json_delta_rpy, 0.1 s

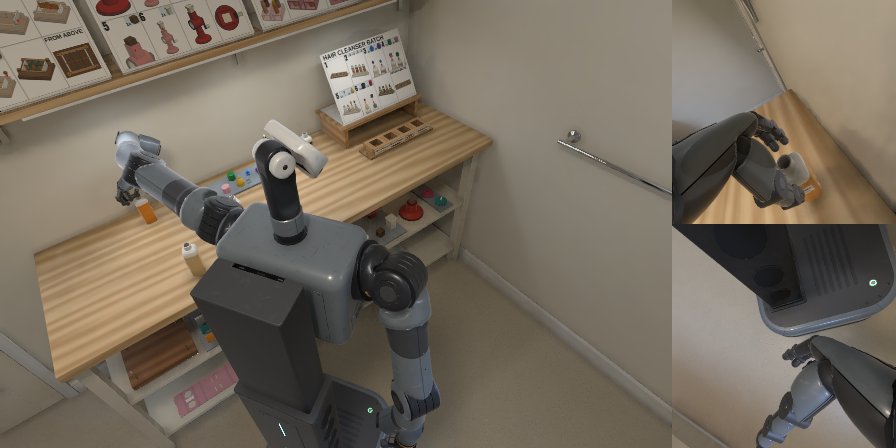R -119 -299 467, -80 -39 -47, 23 52 -82, 96, tips 17 -13 122, 29 106 123, 6 107 125, -18 107 121. L 305 838 987, 9 15 -99, 86 -51 0, 64, tips 17 -6 124, 27 -87 125, 6 -87 125, -13 -40 67. Base. Camera -410 -341 1896, 63 33 -70, 39 -92 -8

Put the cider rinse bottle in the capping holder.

{"left": {"position": {"x": 0.0, "y": -0.8, "z": -9.2}, "grip": 0.66}}
